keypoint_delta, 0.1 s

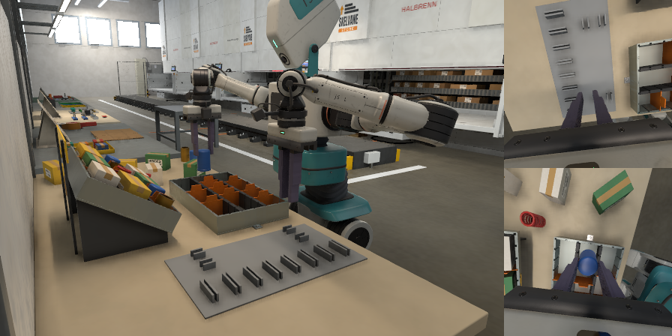R -175 265 1250, 0 100 0, 85 0 52, 47. L 90 272 795, 0 100 0, -52 0 85, 24. Base. Camera 1259, 0 25 97, 100 -1 0

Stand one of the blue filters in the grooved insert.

R500507500508500505492500495 L500500500 B500500500
